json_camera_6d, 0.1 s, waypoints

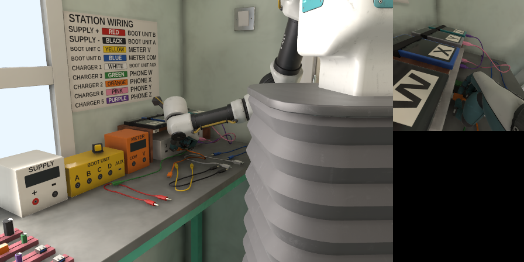R -69 69 1183, -32 82 48, 64 -19 74, 4, tips 16 34 106, 18 60 109, 7 45 62, -10 43 56, -22 42 51. Base. Camera 361, 0 -97 -23
{"arm": {"position": [-0.069, 0.069, 1.183], "rotation": [-0.697, -0.543, 0.468, 0.643, -0.185, 0.743], "gripper": 0.004, "thumb": [0.016, 0.034, 0.106], "index": [0.018, 0.060, 0.109], "middle": [0.007, 0.045, 0.062], "ring": [-0.010, 0.043, 0.056], "little": [-0.022, 0.042, 0.051]}, "base": [0.000, 0.000, 0.000]}

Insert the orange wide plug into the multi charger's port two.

{"arm": {"position": [-0.070, 0.069, 1.184], "rotation": [-0.705, -0.542, 0.458, 0.631, -0.184, 0.754], "gripper": 0.000, "thumb": [0.016, 0.036, 0.105], "index": [0.018, 0.057, 0.108], "middle": [0.006, 0.045, 0.062], "ring": [-0.011, 0.042, 0.057], "little": [-0.021, 0.042, 0.051]}, "base": [0.000, 0.000, 0.000]}
